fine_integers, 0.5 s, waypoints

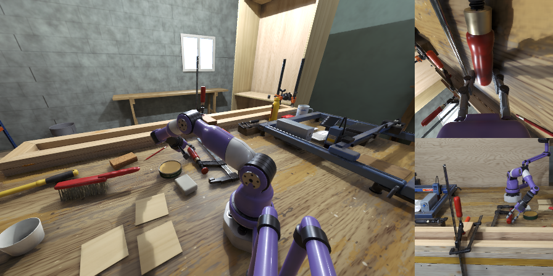R 325 -314 29, -24 -66 -71, 56 50 -66, 33. Camera 28 312 438, 27 -86 -43, -95 -30 0
32546,-31434,2895,10124,27115,-11932,3286

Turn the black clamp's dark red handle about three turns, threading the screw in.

32544,-31431,2700,10230,27078,-11937,4808
